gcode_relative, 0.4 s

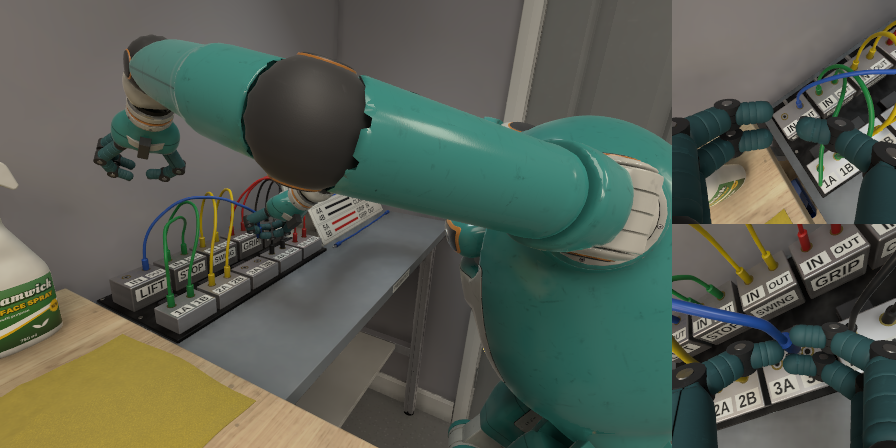R 593 -30 964, 74 -18 -65, -48 -82 -32, 1, tips 0 -9 129, 12 12 132, -12 6 130. L 707 164 1121, 59 -40 -70, -74 -62 -27, 16, tips 0 18 130, 12 -16 131, -12 -16 131. Base. Camera 226 681 1262, 24 -91 -33, -96 -27 3

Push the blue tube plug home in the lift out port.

T1 G91 G1 X15.0 Y-4.7 Z-19.4 A0.0 B0.0 C0.0 S0.0
T2 G91 G1 X0.0 Y0.3 Z0.0 A0.0 B0.0 C0.0 S16.1
